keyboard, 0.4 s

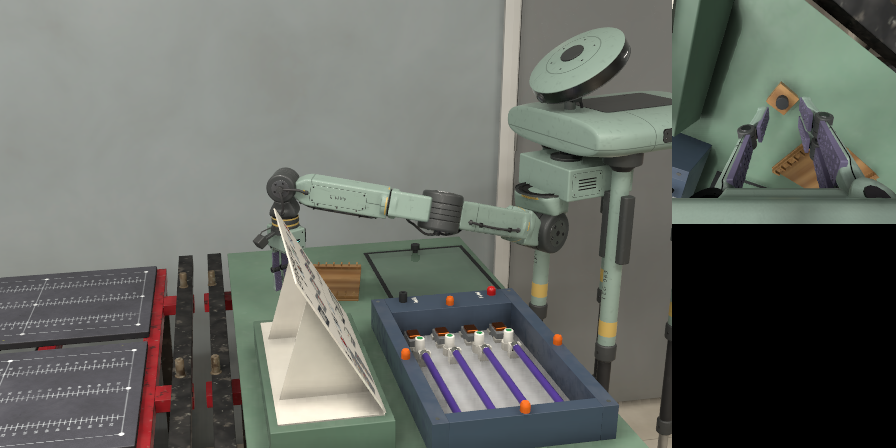R -129 769 1847, 0 100 0, -62 0 78, 38. Base. Camera 1675, -1 32 95, 100 2 0

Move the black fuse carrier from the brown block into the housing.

> a1 f9
